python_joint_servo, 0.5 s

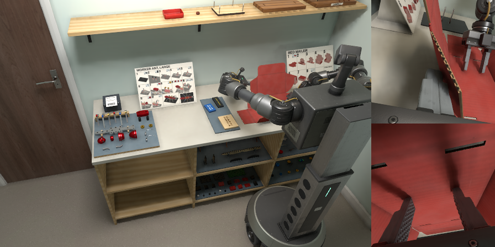R joints 84 37 -113 105 -32 4 64, 487 -111 818, 1 59 -81, -100 1 0, 54. L joints 84 24 -114 56 3 59 -105, 663 72 951, -8 -94 -34, -100 9 0, 0. Torso joints 711. Base. Camera -801 983 2037, 72 -20 -66, -27 -96 0
right.servo_j([1.459, 0.651, -1.964, 1.831, -0.567, 0.065, 1.125])
right.gripper.move(0.054)
left.servo_j([1.462, 0.417, -1.991, 0.981, 0.044, 1.025, -1.834])
left.gripper.move(0.000)
torso.move(0.711)
base.move(0.000, 0.000, 0.000)

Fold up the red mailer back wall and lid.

right.servo_j([1.442, 0.637, -1.973, 1.818, -0.564, 0.047, 1.114])
right.gripper.move(0.055)
left.servo_j([1.511, 0.451, -2.027, 1.089, 0.042, 1.082, -1.857])
torso.move(0.710)
